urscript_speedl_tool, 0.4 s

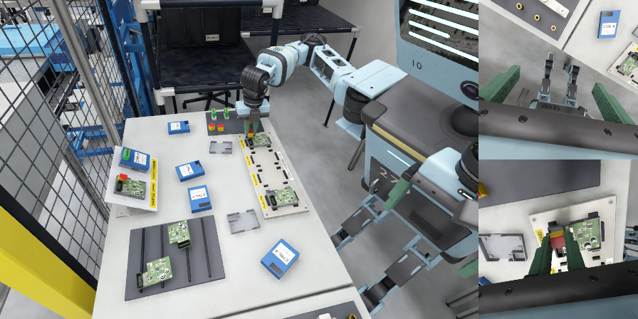R 61 569 729, 0 100 0, 98 0 22, 20. L 291 327 186, 0 100 0, -49 0 87, 110. Base. Camera 624, 2 70 71, 100 -3 0

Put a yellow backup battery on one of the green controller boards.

speedl(in_tool([-0.007, -0.002, 0.015, -0.01, 0.07, 0.00]), a=5) # right
rq_move(229) # right
speedl(in_tool([0.000, 0.000, 0.000, 0.00, 0.00, 0.00]), a=5) # left
rq_move(0) # left
set_base([0.000, 0.000, 0.000])
